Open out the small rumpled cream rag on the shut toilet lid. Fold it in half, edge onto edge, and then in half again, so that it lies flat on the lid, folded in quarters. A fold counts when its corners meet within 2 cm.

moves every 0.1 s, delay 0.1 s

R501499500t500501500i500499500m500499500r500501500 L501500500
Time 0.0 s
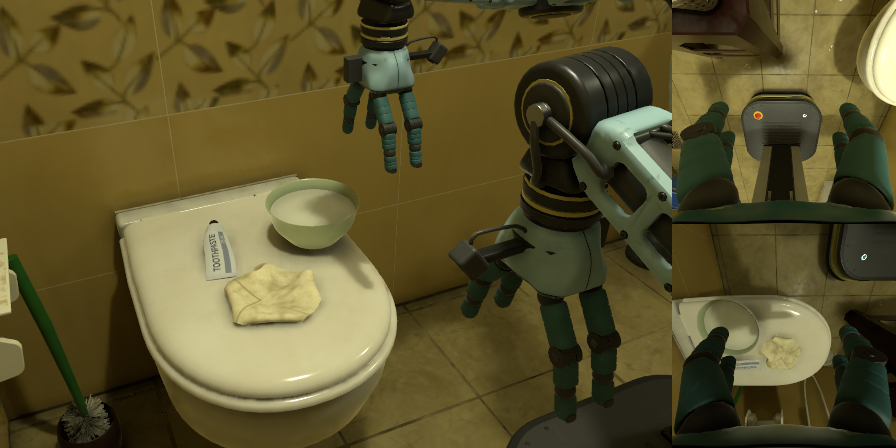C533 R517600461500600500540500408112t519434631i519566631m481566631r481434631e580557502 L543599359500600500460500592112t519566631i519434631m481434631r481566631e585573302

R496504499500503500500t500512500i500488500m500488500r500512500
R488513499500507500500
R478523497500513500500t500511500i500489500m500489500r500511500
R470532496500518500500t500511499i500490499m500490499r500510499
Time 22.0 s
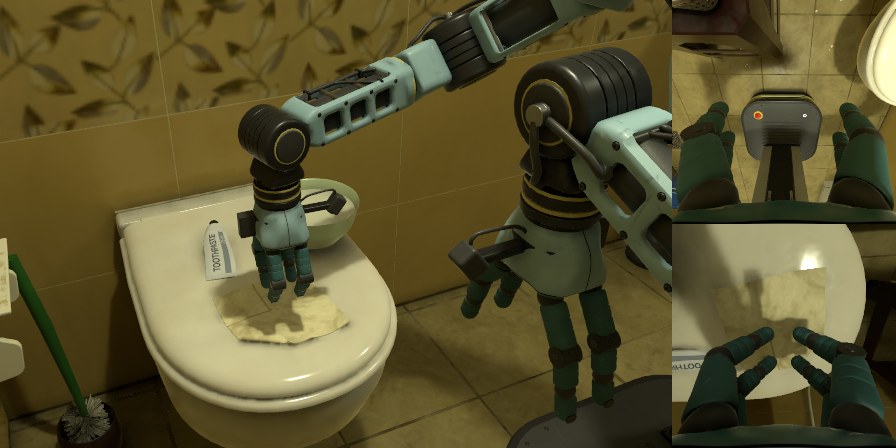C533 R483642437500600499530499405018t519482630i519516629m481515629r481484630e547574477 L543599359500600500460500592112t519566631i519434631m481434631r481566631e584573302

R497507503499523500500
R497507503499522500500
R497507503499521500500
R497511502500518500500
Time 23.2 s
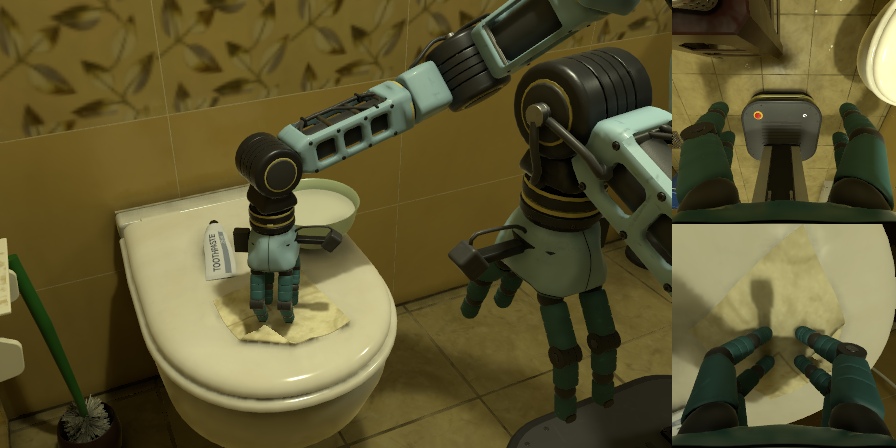C533 R481653438500600498490498400023t518481631i519519631m481519631r481481631e547579473 L543599359500600500460500592112t519566631i519434631m481434631r481566631e585573302

hold
R501499499500500501500t500488500i500512500m500512500r500487500
R501499497t500476500i500524500m500524500r500475500
R500499496t500475500i500524500m500524500r500476500
R500499496t500480499
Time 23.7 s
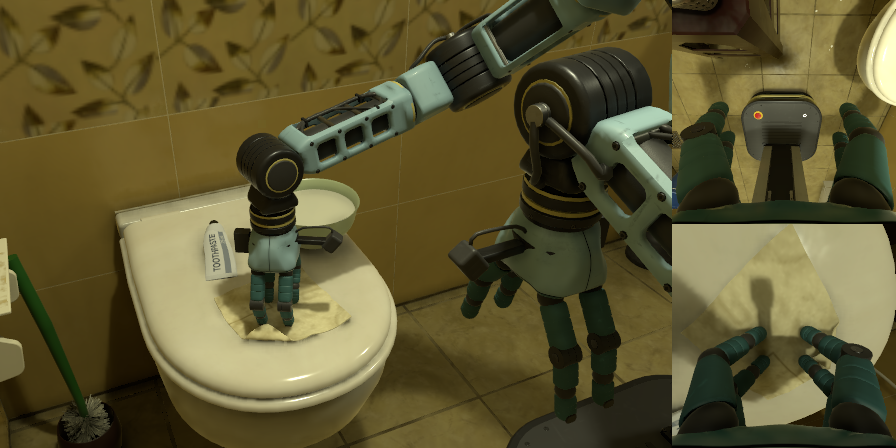C533 R481653438500600498490498400053t518465632i519534631m481534631r481466631e547579472 L543599359500600500460500592112t519566631i519434631m481434631r481566631e585573302

R500499496t500488499r500492500
R501499496t500498500
R501499496t500503500
R501499496
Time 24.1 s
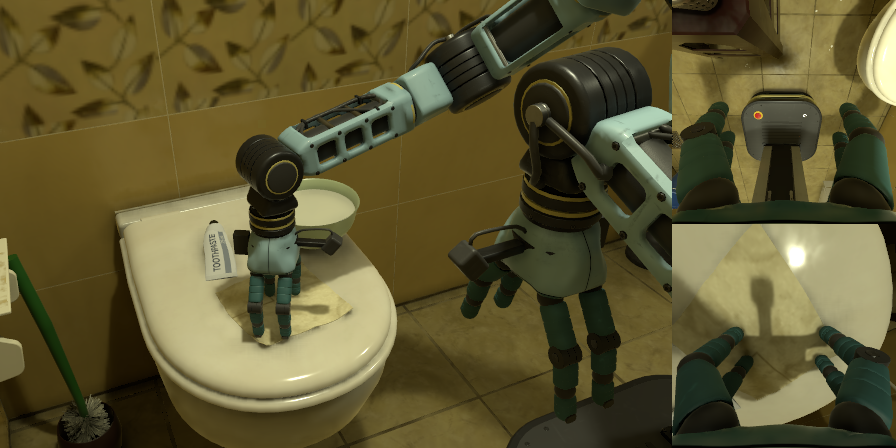C533 R481653436500600498490498400078t518451631i519545631m481545631r481455631e547579472 L543599359500600500460500592112t519566631i519434631m481434631r481566631e584573302

R500499496
R500499495
R500499495
R500499495
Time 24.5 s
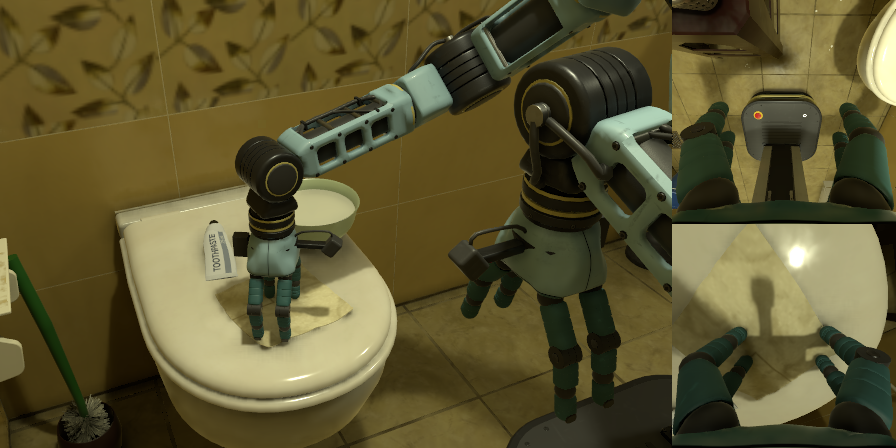C533 R481653435500600498490498400075t518454631i519545631m481545631r481455631e547579471 L543599359500600500460500592112t519566631i519434631m481434631r481566631e584573302

R500499496
R500499496
R501499496
R501499495
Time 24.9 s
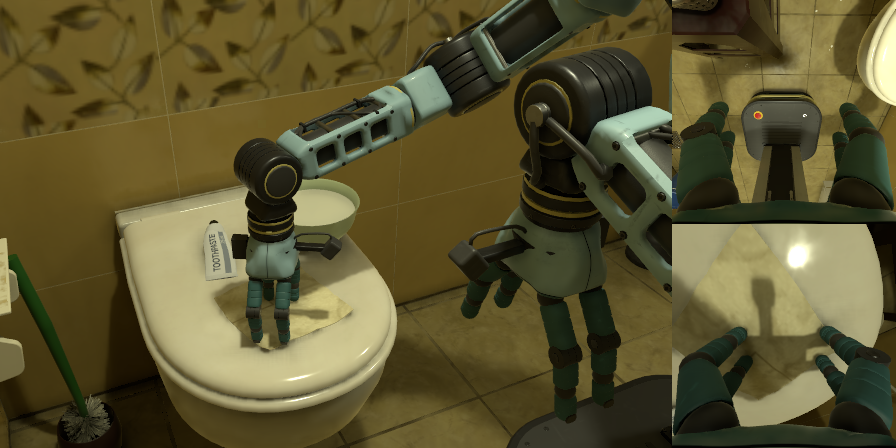C533 R481653434500600498490498400075t518454631i519545631m481545631r481455631e546579470 L543599359500600500460500592112t519566631i519434631m481434631r481566631e584573302

R501499495
R500499495
R500499496
R500499496
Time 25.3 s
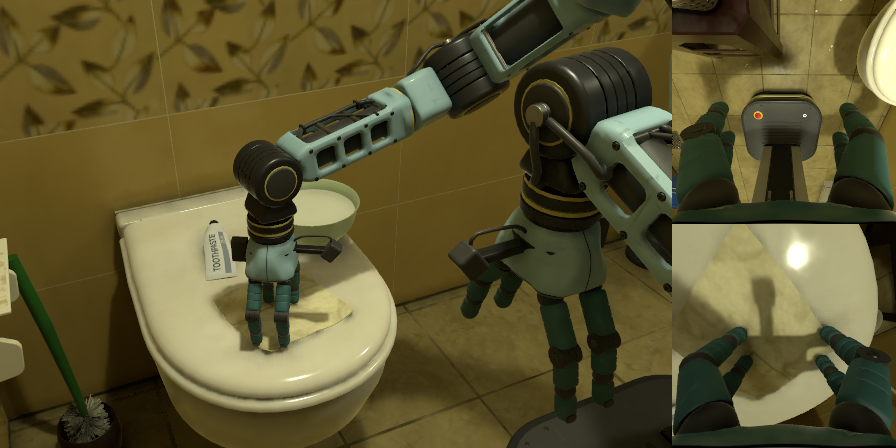C533 R481653432500600498490498400075t518454631i519545631m481545631r481455631e546580469 L543599359500600500460500592112t519566631i519434631m481434631r481566631e584573302

R500497494
R500493492
R500487490
R500483490
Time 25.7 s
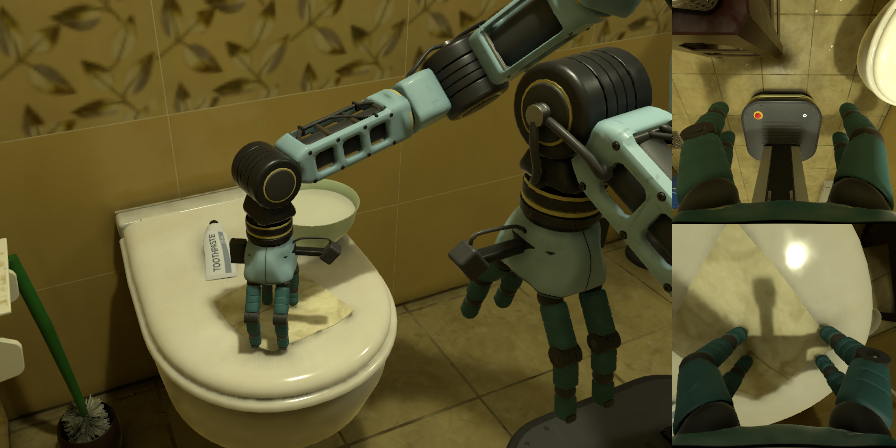C533 R480652431500600498490498400075t518454631i519545631m481545631r481455631e546580469 L543599359500600500460500592112t519566631i519434631m481434631r481566631e584573302

R500486493
R501491496
hold
R501498499
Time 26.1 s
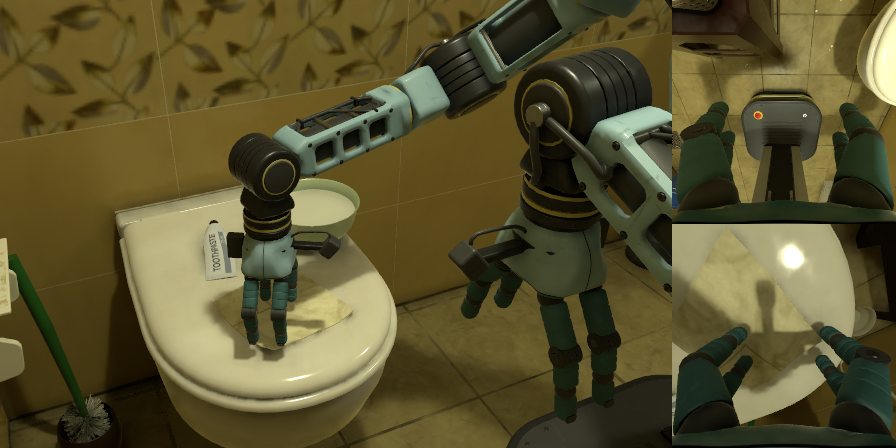C533 R480648428500600498490498400075t518454631i519545631m481545631r481455631e545579469 L543599359500600500460500592112t519566631i519434631m481434631r481566631e584573302

hold
hold
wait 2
R501491504501496500500t500507500i500494500m500494500r500505500
R502484508501492501500t500513500i500487500m500488500r500511500
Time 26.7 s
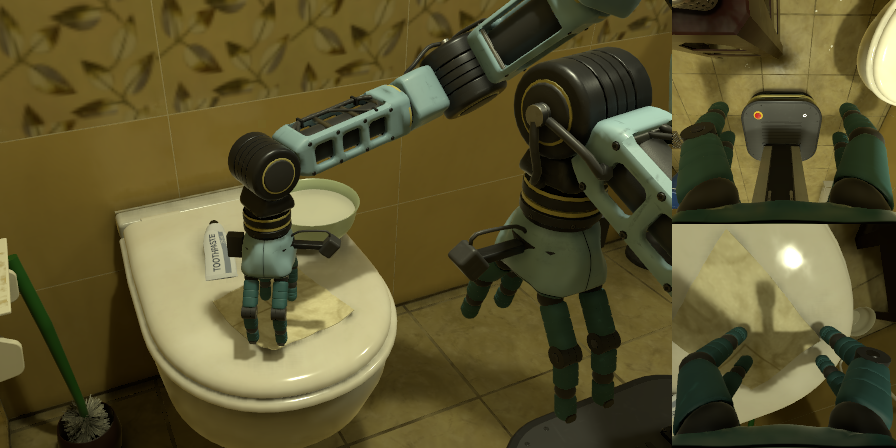C533 R480647428500600498491498400073t518455631i519544631m481544631r481455631e545579469 L543599359500600500460500592112t519566631i519434631m481434631r481566631e584573302

R502482511501487501500t500513500m500488500r500511500
R502486513501482500500t500512500i500488500m500488500r500511500
R502491513501479500500t500510500i500489500m500489500r500512500
R502493512501477500500t500505500i500495500m500495500r500505500
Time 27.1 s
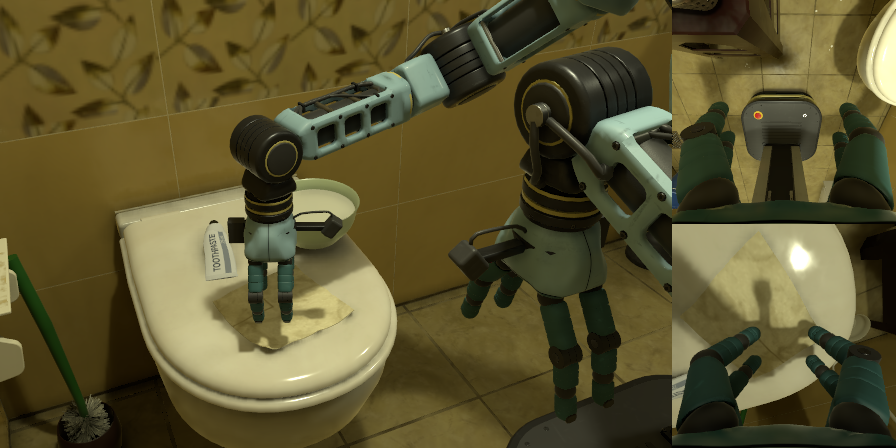C533 R481643432499600499508499400043t518471631i519530631m481530631r481468632e545576473 L543599359500600500460500592112t519566631i519434631m481434631r481566631e584573302

R502494513501476500500t500504500i500495500m500495500r500506500
R502494513501476500500i500496499m500496499r500504499
R502494512501477500500t500506499i500491498m500491498r500510498
R502495510501480500500t500502500i500496500m500496500r500504499
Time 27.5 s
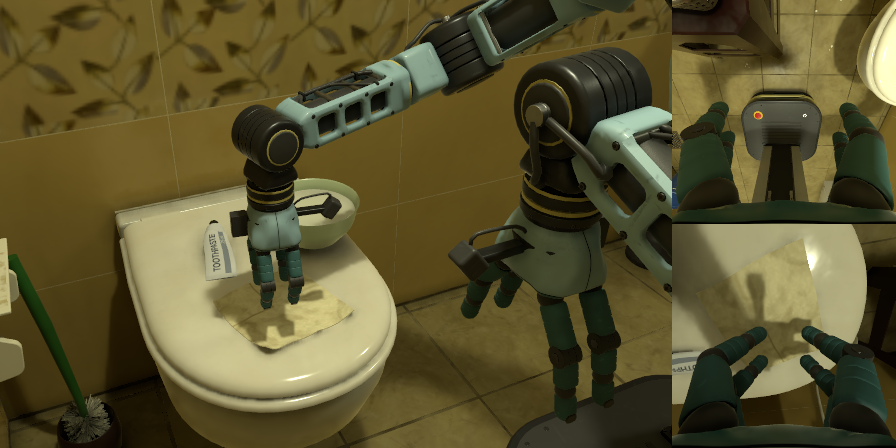C533 R481641436499600499533500406032t518476631i519524630m481524630r481475631e545573477 L543599359500600500460500592112t519566631i519434631m481434631r481566631e585573302

R502495508501483500500t500499501i500501501m500501501r500500501
R502496507501487500500t500497501m500503501r500497501
R502497505501491500500t500498500
hold
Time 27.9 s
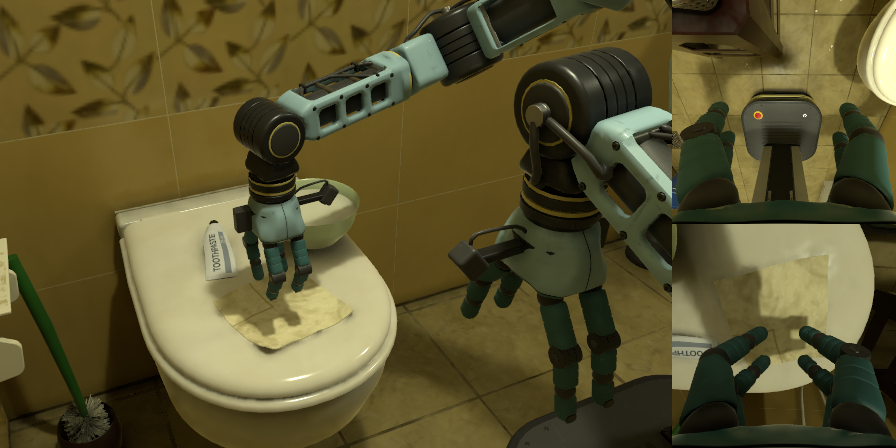C533 R482640439500600500548500412033t518475631i519524631m481524631r481476631e546572479 L543599359500600500460500592112t519566631i519434631m481434631r481566631e585573302

hold
hold
hold
R501504503500496500500
R501511506499492500500
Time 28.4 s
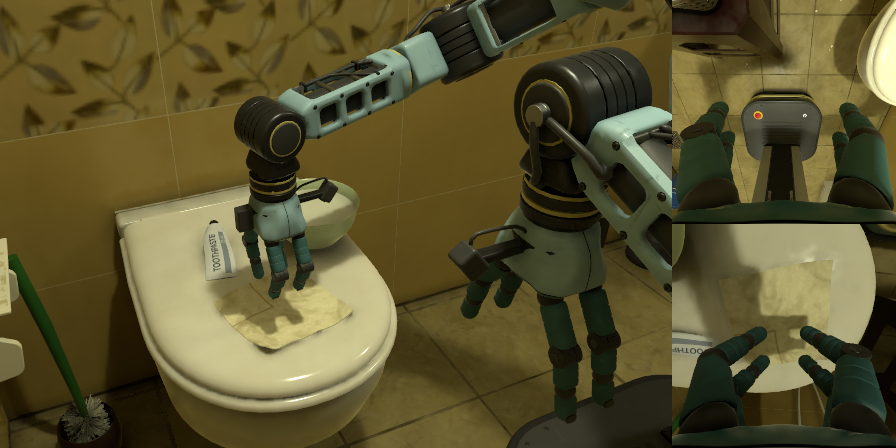C533 R482640439500600501550501413034t518475631i519525631m481525631r481475631e546571479 L543599359500600500460500592112t519566631i519434631m481434631r481566631e585573302

R501519508499490500500
R501524508500490500500
R501524505500493500500
R501522503
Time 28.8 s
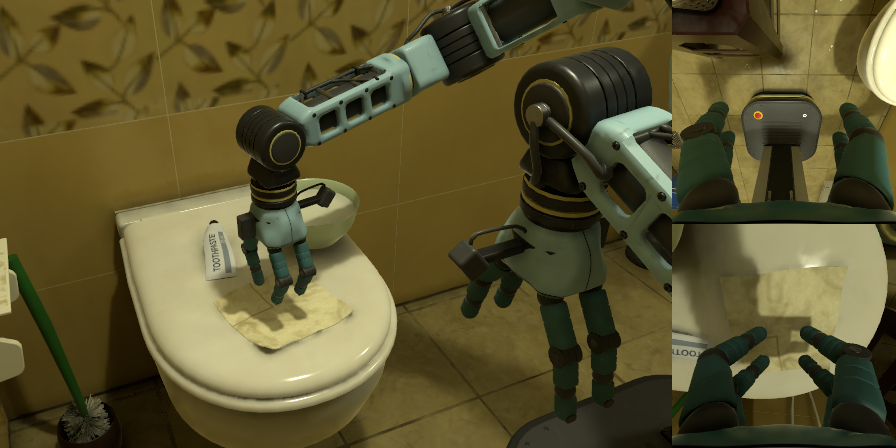C533 R482646441500600500558500419034t518475631i519525631m481525631r481475631e546573478 L543599359500600500460500592112t519566631i519434631m481434631r481566631e585573302

R501517501
R501512501
R501508500
R501506500
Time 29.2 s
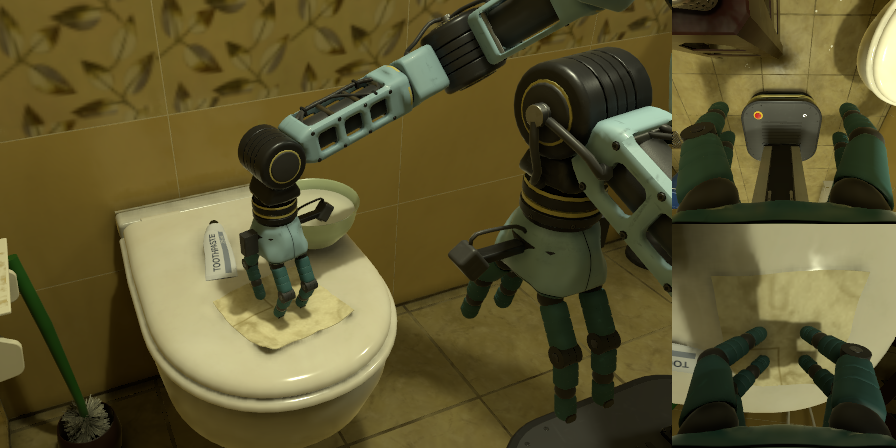C533 R482652442500600500560500420034t518475631i519525631m481525631r481475631e546574477 L543599359500600500460500592112t519566631i519434631m481434631r481566631e585573302

hold
hold
hold
Rt500505500i500495500m500495500r500505500
hold
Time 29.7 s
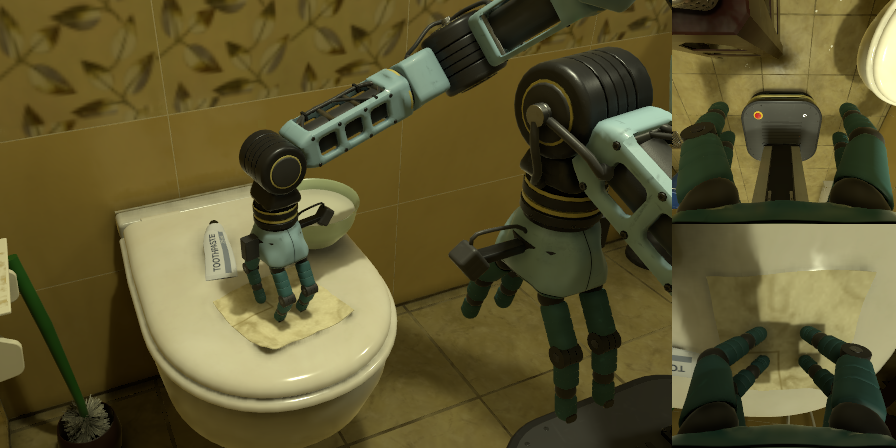C533 R482653442500600500560500420033t518475631i519525631m481525631r481475631e546574476 L543599359500600500460500592112t519566631i519434631m481434631r481566631e585573302

Rt500505500i500495500m500495500r500505500
Rt500505500i500495500m500495500r500505500
Rt500505500i500495500m500495500r500505500
Rt500505500i500495500m500495500r500505500
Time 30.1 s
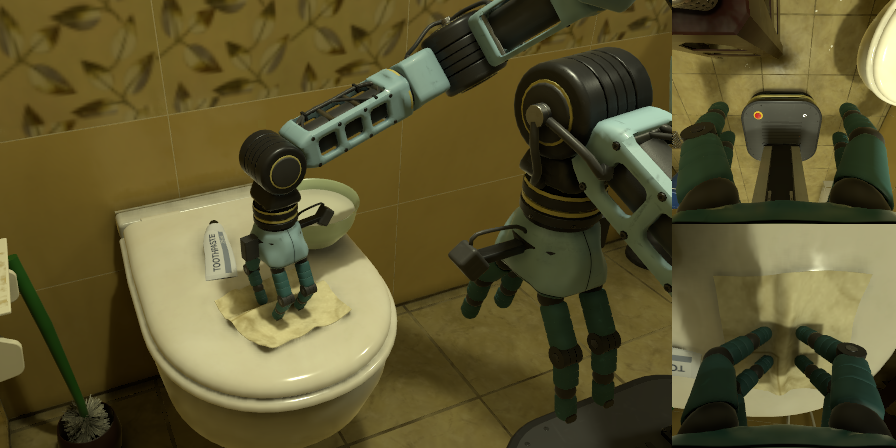C533 R482653442500600500560500420021t518482631i519519631m481519631r481481631e546574476 L543599359500600500460500592112t519566631i519434631m481434631r481566631e584573302

Rt500505500i500495500m500495500r500505500
Rt500505500i500495500m500495500r500505500
Rt500505500i500495500m500495500r500505500
Rt500505500i500495500m500495500r500505500
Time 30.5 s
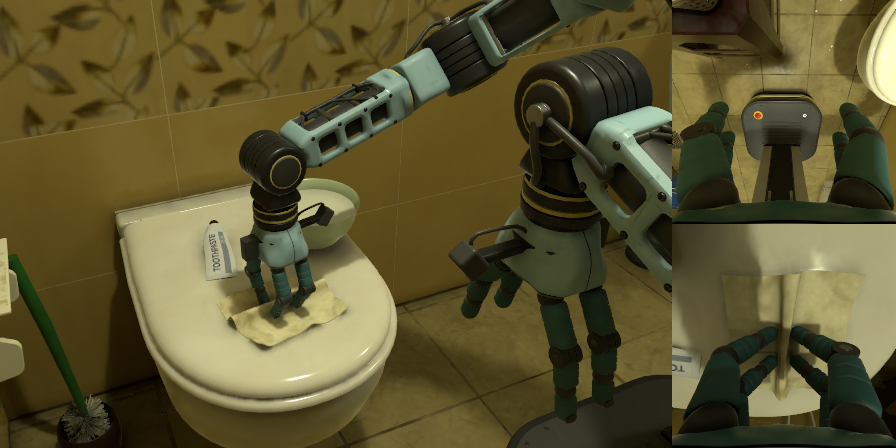C533 R482653442500600500560500420009t518488631i519513631m481513631r481487631e546574476 L543599359500600500460500592112t519566631i519434631m481434631r481566631e584573302

Rt500505500i500495500m500495500r500505500
Rt500505500i500495500m500495500r500505500
Rt500505500i500495500m500495500r500505500
R501500500t500505500i500494500m500495500r500505500
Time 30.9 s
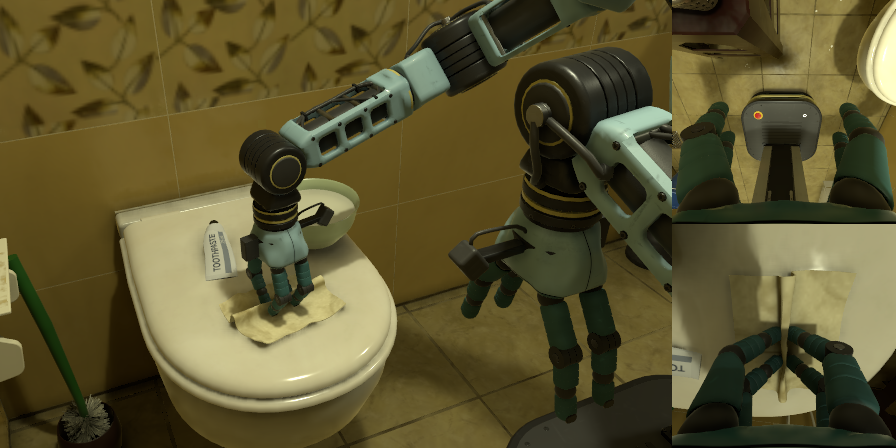C533 R482653442500600500560500420001t518492631i519509632m481508631r481492631e546574476 L543599359500600500460500592112t519566631i519434631m481434631r481566631e584573302

Rt500501499i500499499m500494499r500506499
Rm500493499r500507499
R501500500t500504498i500495498m500495498r500504498
Rt500508497i500489496m500489495r500511495
Rt500512495i500483492m500483491r500517491
Rt500514494i500480491m500480490r500520490
hold
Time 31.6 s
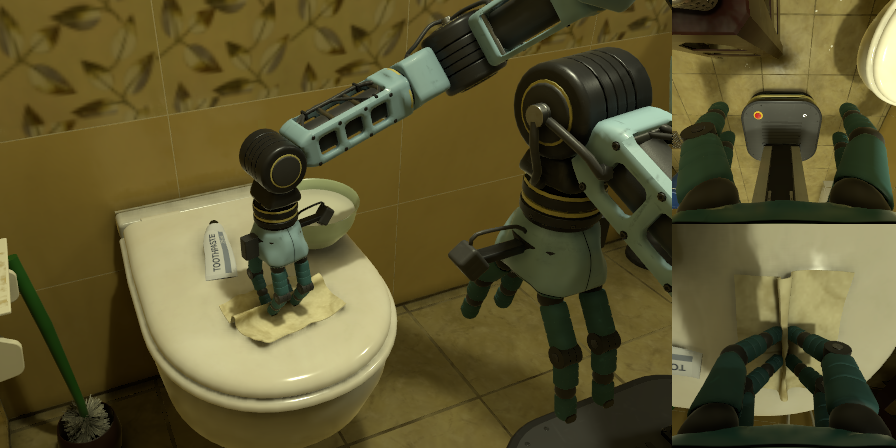C533 R482652442500600500560500420000t518493632i519509632m481508632r481492632e546574477 L543599359500600500460500592112t519566631i519434631m481434631r481566631e584573302

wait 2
R504487501500503500500i500480490
R509474502500506500500
R514464504500511500500
R519463506500515500500
R522472508500520500500
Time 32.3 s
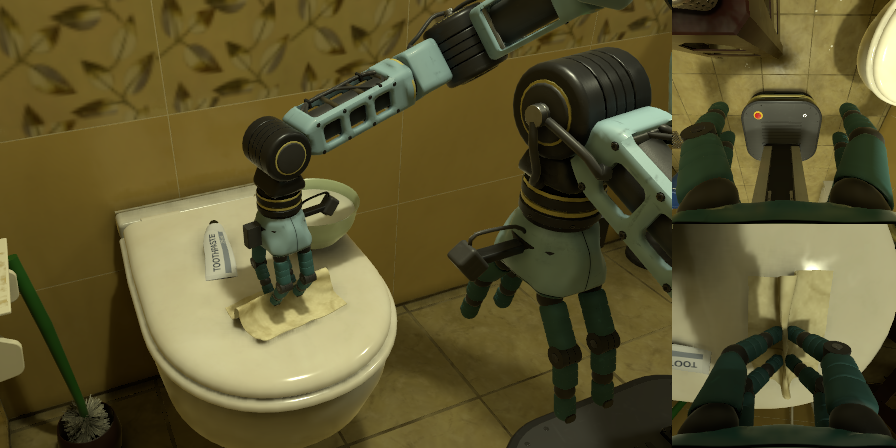C533 R484645443499600500554500416000t518493632i519509632m481508632r481492632e548570483 L543599359500600500460500592112t519566631i519434631m481434631r481566631e584573302

R524482509500523499500
R525490509500524499500
R526493509500525499500
R526494509500525499500
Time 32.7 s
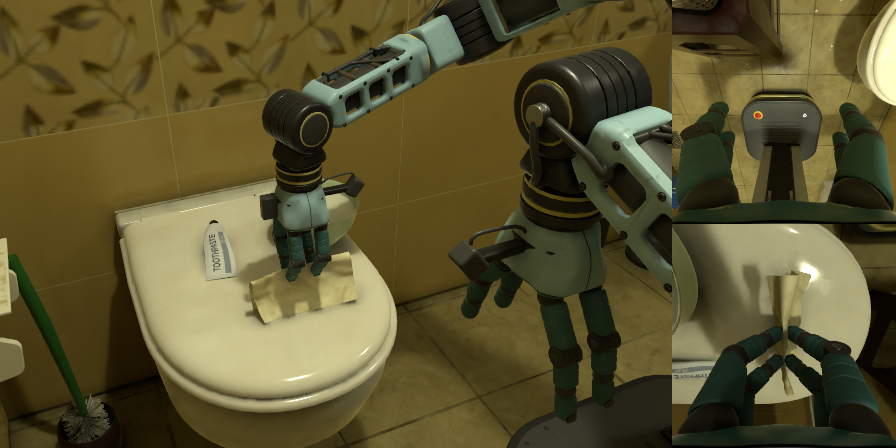C533 R491640445499600500532500405000t518493632i519509632m481507632r481492632e553566489 L543599359500600500460500592112t519566631i519434631m481434631r481566631e585573302

R526495509500525499500
R526496509500525499500m500481490
R526496510500525500500
R526496510500525500500
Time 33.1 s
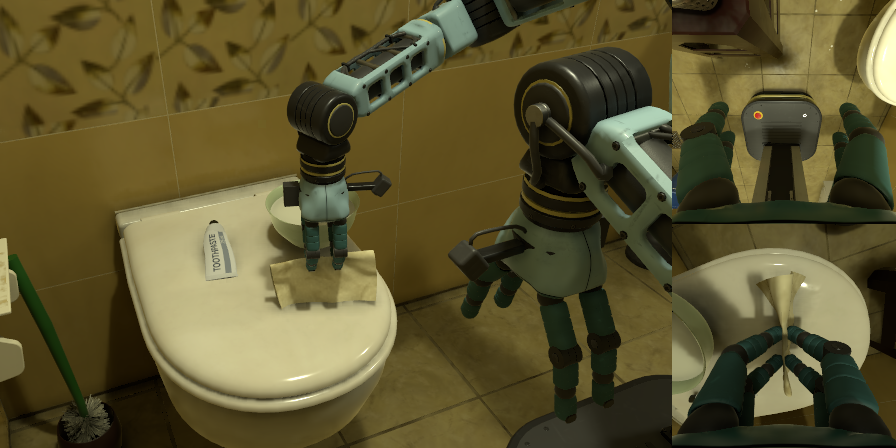C533 R499638448500600500506500400000t518493632i519509632m481507632r481492632e557560495 L543599359500600500460500592112t519566631i519434631m481434631r481566631e585573302

R526495510500525500500
R525495509500525499500e511480513
R525495508500525499500
R526495508500525499500
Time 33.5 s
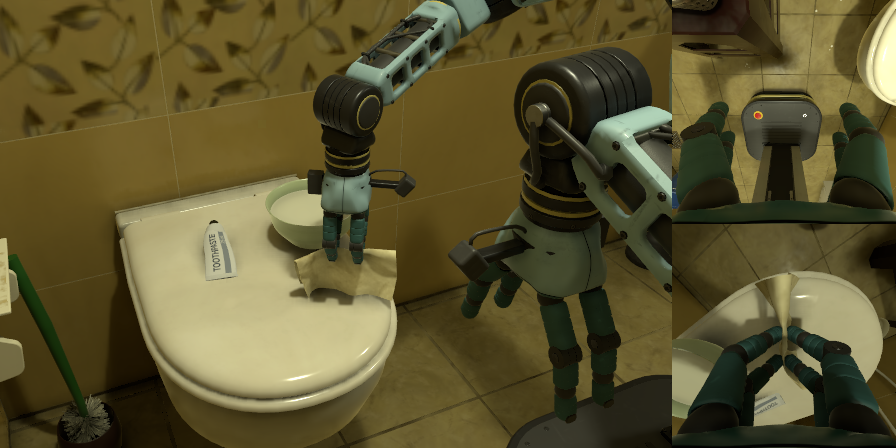C533 R507637451500600500478500402000t518493632i519509632m481507632r481492632e561553499 L543599359500600500460500592112t519566631i519434631m481434631r481566631e585573302

R526496509500525500500
R526496510500525500500
R526496510500525500500
R526495510500525500500
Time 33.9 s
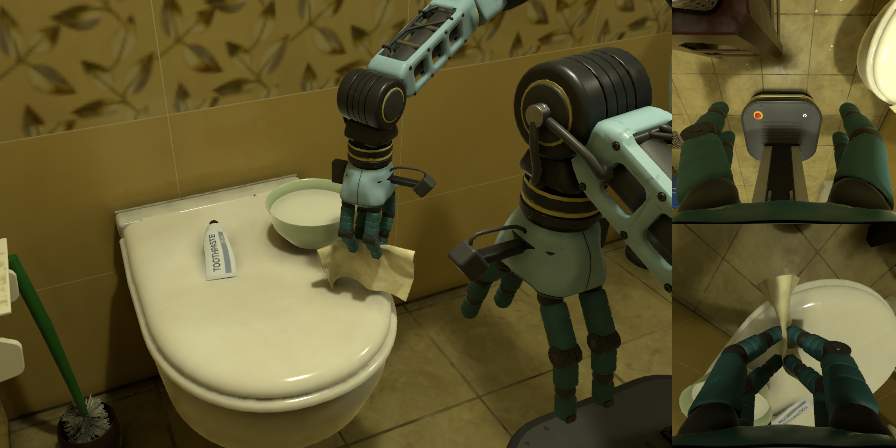C533 R515636453500600499453499412000t518493632i519509632m481507632r481492632e569553502 L543599359500600500460500592112t519566631i519434631m481434631r481566631e585573302

R526495510501525500500e540516501
R525496511501525499500e543522497
R525498510502525498500e542525493
R523504509504524495500e531526490
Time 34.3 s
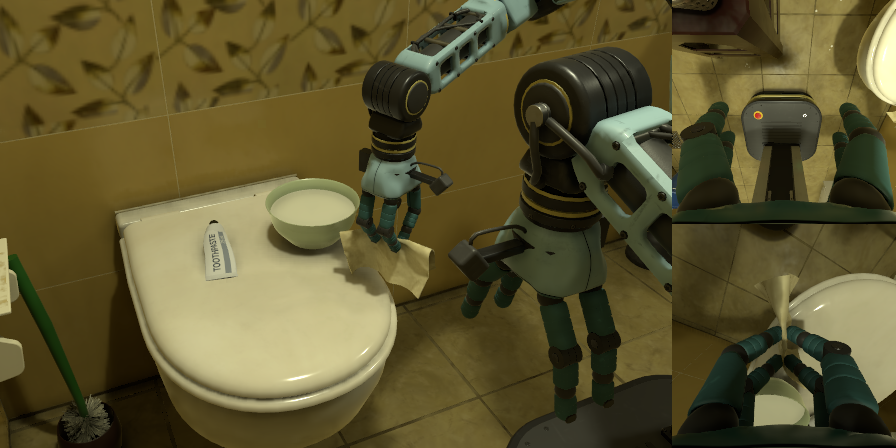C533 R523635457500600500431500428000t518493632i519509632m481507632r481492632e582559502 L543599359500600500460500592112t519566631i519434631m481434631r481566631e585573302

R521511508506523492500e514522490
R518517507507521490500
R517521507508520488500
R514527505509517486500
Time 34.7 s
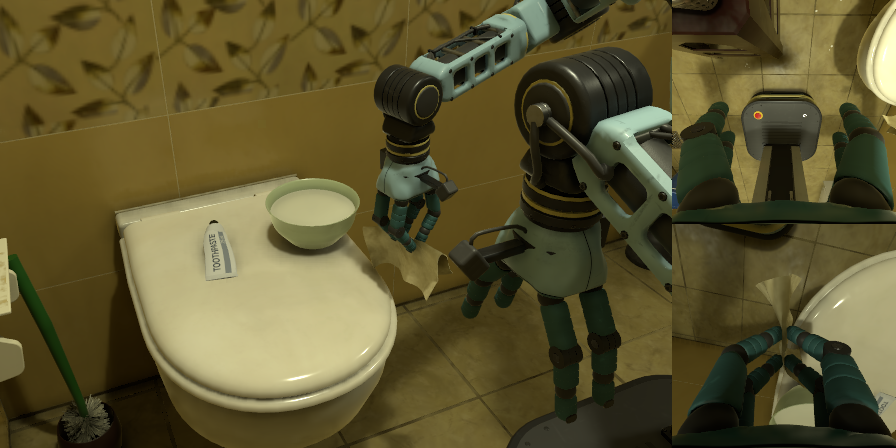C533 R529638459508600504416509447000t518493632i519509632m481507632r481492632e585565499 L543599359500600500460500592112t519566631i519434631m481434631r481566631e584573302

R509532503509513485500e469513490
R503534501508508485500e465515487
R499532500507504487500
R498522500505501491500
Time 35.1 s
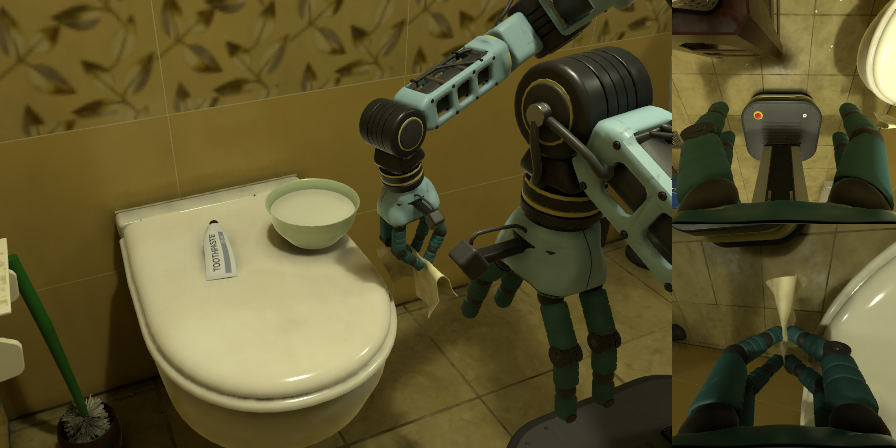C533 R532648460526596511412528461000t518493632i519509632m481507632r481492632e576570495 L543599359500600500460500592112t519566631i519434631m481434631r481566631e584573302

hold
hold
hold
hold
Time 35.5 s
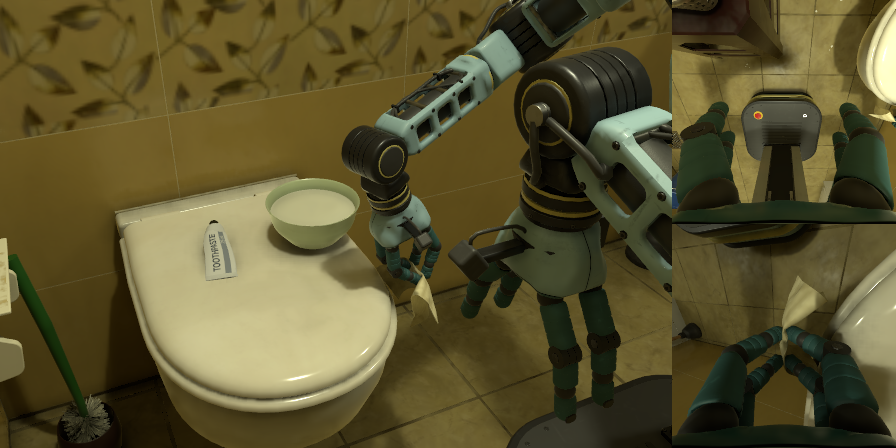C533 R532653460532594514414534462000t518493632i519509632m481507632r481492632e573572493 L543599359500600500460500592112t519566631i519434631m481434631r481566631e584573302

hold
hold
hold
hold
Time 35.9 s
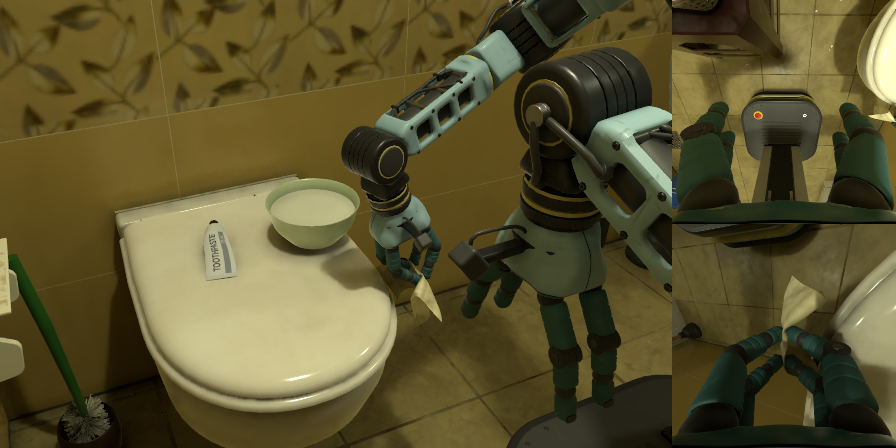C533 R532653460531594514414534462000t518493632i519509632m481507632r481492632e573572493 L543599359500600500460500592112t519566631i519434631m481434631r481566631e585573302

hold
hold
R490497495500501500500
R478495489
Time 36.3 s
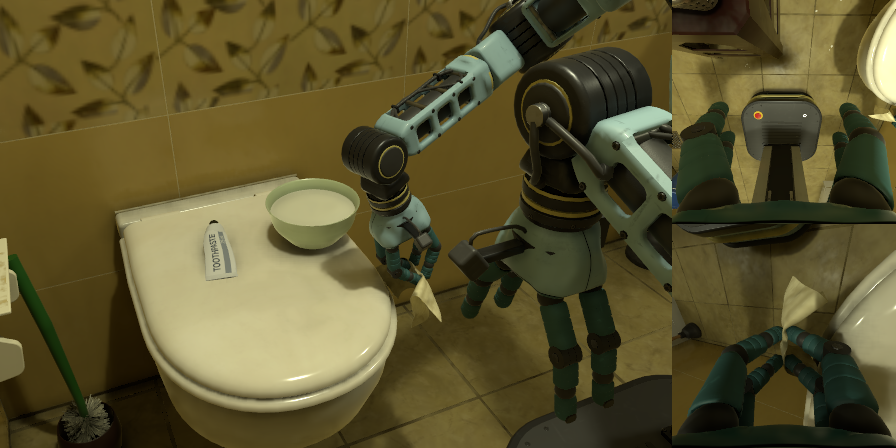C533 R532653460531594514414534462000t518493632i519509632m481507632r481492632e573572493 L543599359500600500460500592112t519566631i519434631m481434631r481566631e584573302

R467494484500501501500
R460494481499500502500
R457495480499500503500
R456496480498500504500
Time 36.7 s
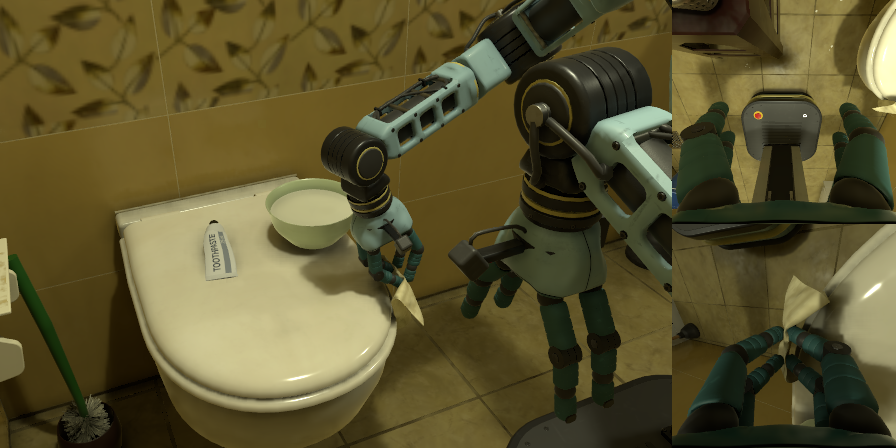C533 R522651456531594513414534463000t518493632i519509632m481507632r481492632e565577487 L543599359500600500460500592112t519566631i519434631m481434631r481566631e584573302

R456497479498500505500
R456498479498500506500
R456498479498500506500
R455498480498500506500
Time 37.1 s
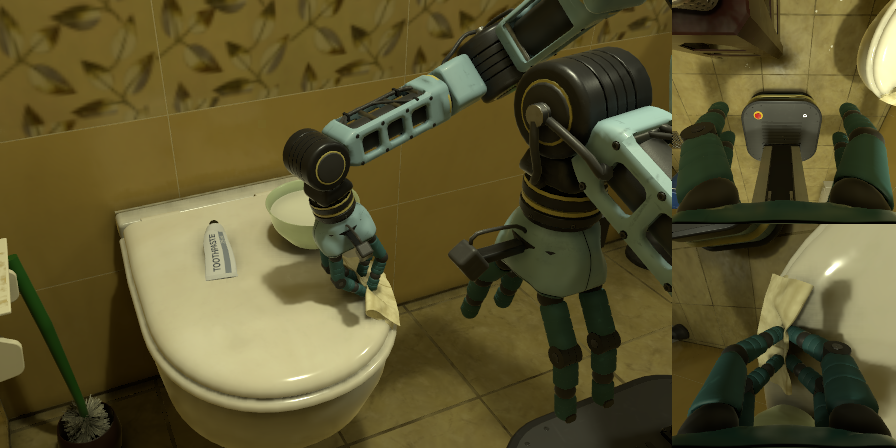C533 R507651450527596511412529462000t518493632i519509632m481507632r481492632e557580479 L543599359500600500460500592112t519566631i519434631m481434631r481566631e584573302

R456498479498500506500
R457499480498500506500
R462499482498500505500
R469499485499500504500
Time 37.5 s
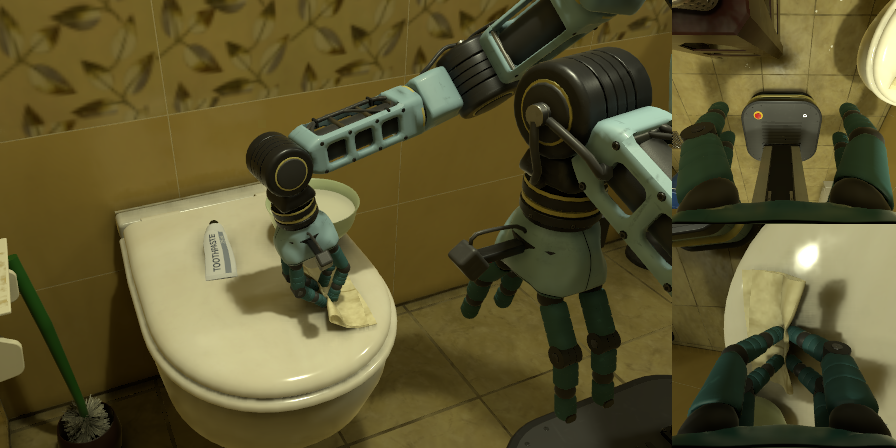C533 R493651444522597509411524462000t518493632i519509632m481507632r481492632e548581470 L543599359500600500460500592112t519566631i519434631m481434631r481566631e584573302

R480498490499500503500
hold
hold
hold
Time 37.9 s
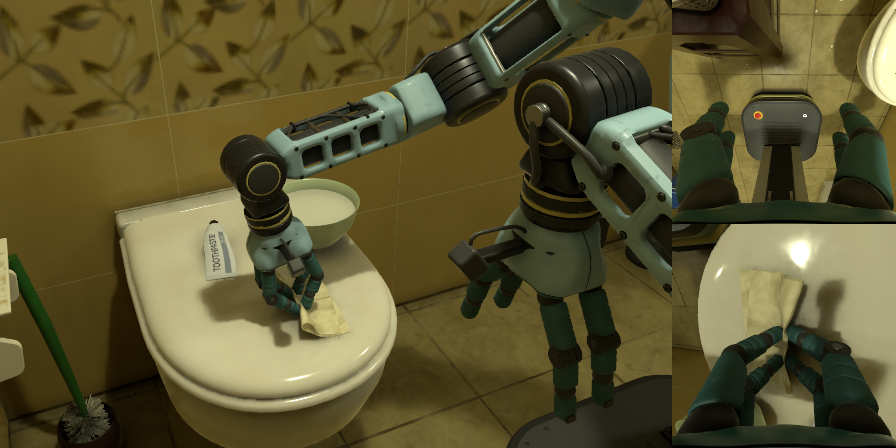C533 R487650441520598508410521461000t518493632i519509632m481507632r481492632e545581466 L543599359500600500460500592112t519566631i519434631m481434631r481566631e584573302

R500500500500500501500
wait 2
Rt500513494r500519490
Rt500507496i500487493m500488493r500512493
Rt500496498i500500497m500502497r500499497
Rt500488499i500509499m500511499r500489499
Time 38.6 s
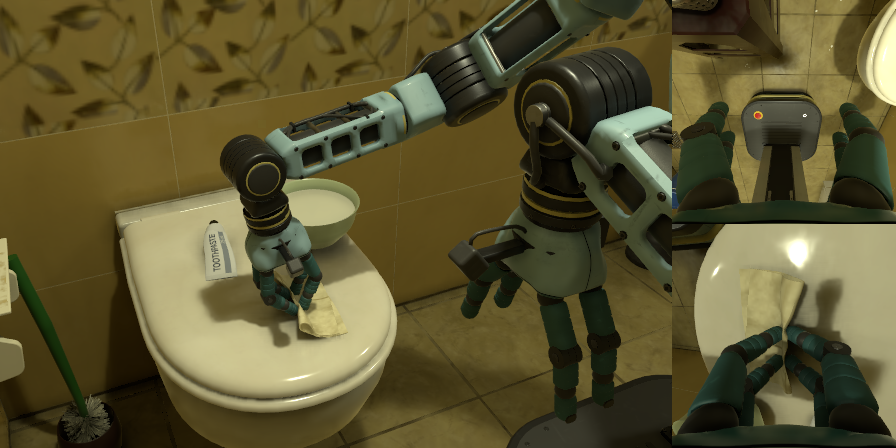C533 R486651441519598508410520461000t518492631i519509631m481508631r481492631e545581466 L543599359500600500460500592112t519566631i519434631m481434631r481566631e584573302

Rt500487500i500511500m500513500r500487500
hold
Rt500496500m500505500r500495500
Ri500502500
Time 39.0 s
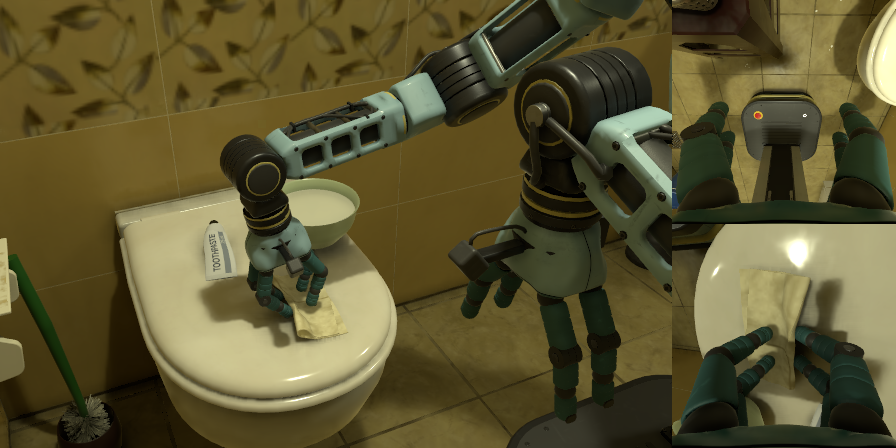C533 R486651441519598508410520461023t518480631i519519631m481520631r481480631e545581466 L543599359500600500460500592112t519566631i519434631m481434631r481566631e584573302

hold
Rt500501500
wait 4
R500498499
R495492497498500504500
R490486494496500509500
R488481493495503512500
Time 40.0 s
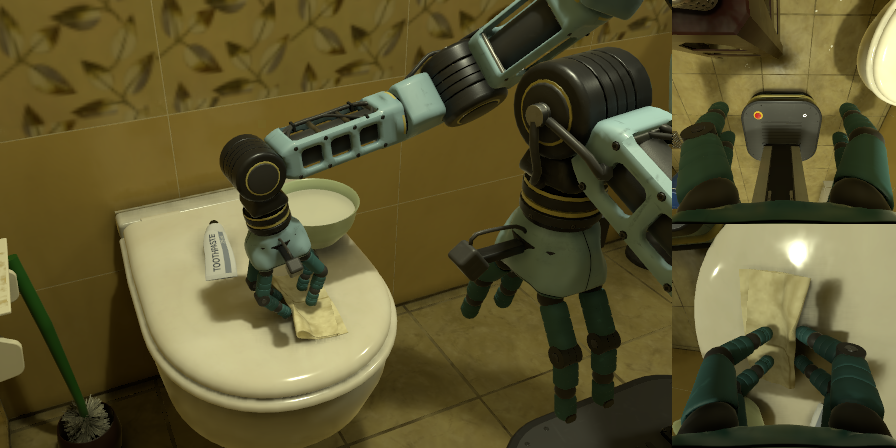C533 R486650440517598507410518461023t518481631i519520631m481520631r481480631e545581467 L543599359500600500460500592112t519566631i519434631m481434631r481566631e584573302

R488480493495508512500
R493484496497514509500
R498490499499519506500
R503494501500522503500
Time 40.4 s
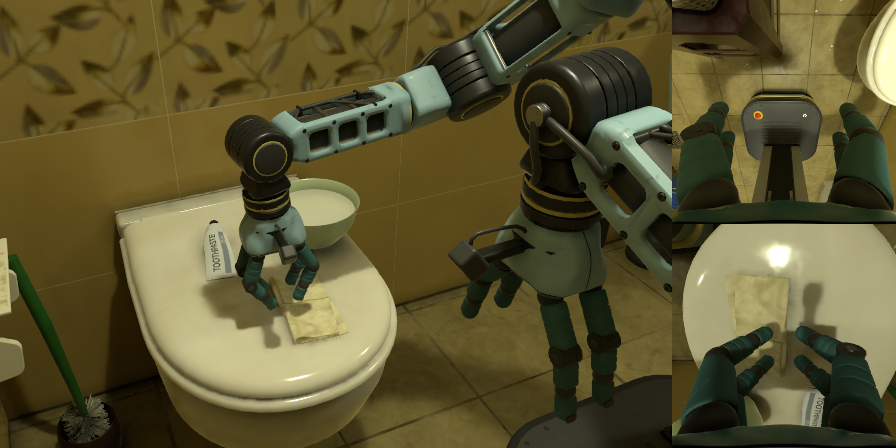C533 R482644438506600502405506469023t518481631i519520631m481520631r481480631e548581470 L543599359500600500460500592112t519566631i519434631m481434631r481566631e585573302

R505496501500524502500
R506496502500524501500
R506496502500525501500
R506496502500525501500
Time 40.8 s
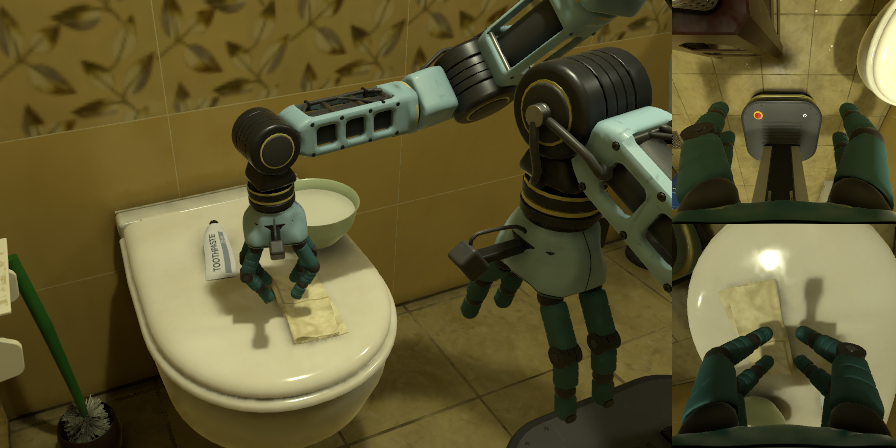C533 R483643439504600501400504494023t518481631i519520631m481520631r481480631e551582470 L543599359500600500460500592112t519566631i519434631m481434631r481566631e584573302

R506496502500525501500
R506496502501524501500
R506496502501524501500
R505496502501524501500
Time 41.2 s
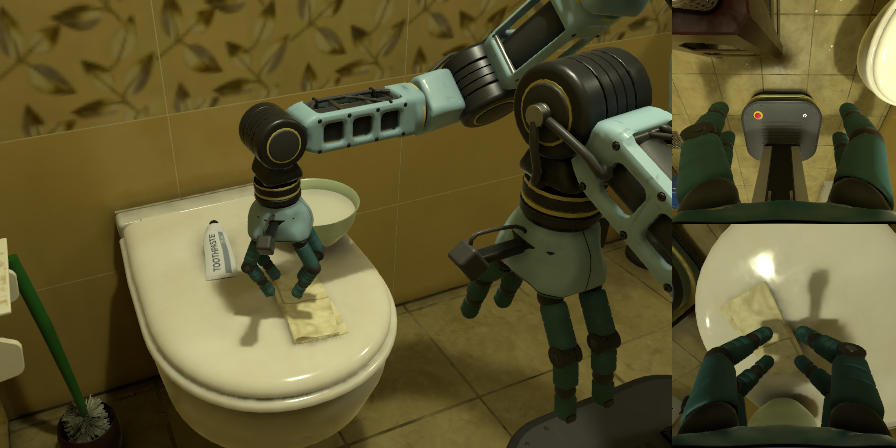C533 R485642440503600500402503521023t518481631i519520631m481520631r481480631e553584470 L543599359500600500460500592112t519566631i519434631m481434631r481566631e584573302

R506497502500525501500
R505497502500525501500
R506496502500525501500
R506496502500524501500
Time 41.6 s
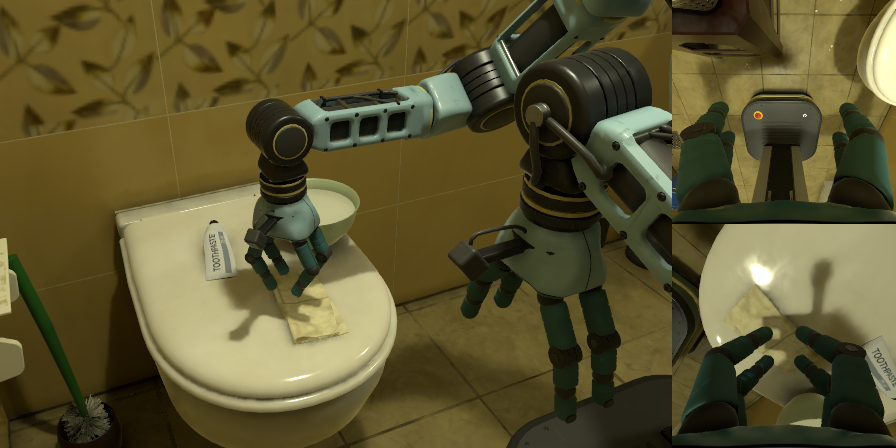C533 R486641440502600500411502546023t518481631i519520631m481520631r481480631e556586470 L543599359500600500460500592112t519566631i519434631m481434631r481566631e584573302

R506496502501524501500
R506497502501524501500
R506496503501525501500
R506496502500525501500
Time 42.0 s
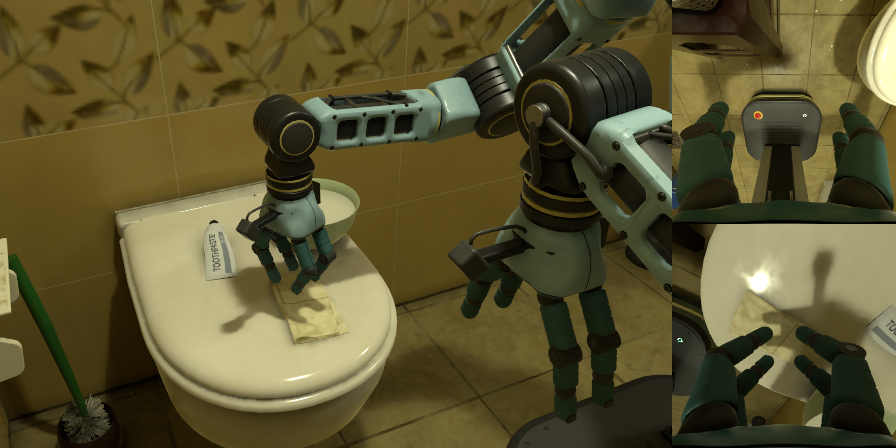C533 R488640441501600500427501568023t518481631i519520631m481520631r481480631e559588469 L543599359500600500460500592112t519566631i519434631m481434631r481566631e584573302

R506496502500524501500
R505497502500523500500
R505497501500521500500
R504497501501517500500
